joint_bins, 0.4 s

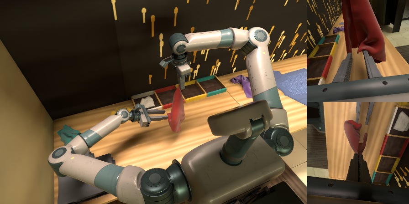R joints 121 21 -95 103 118 -100 -8, 513 -81 422, -1 -17 -99, 100 -4 0, 2. L joints 69 49 -85 115 129 -31 -61, 519 8 222, -4 -94 -34, -100 4 0, 34. Torso joints 735. Base. Camera -118 326 1097, 63 -25 -73, -37 -93 -1

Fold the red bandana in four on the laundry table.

128 128 128 128 128 128 128 0 125 138 137 128 136 117 121 67 128 128 128 128
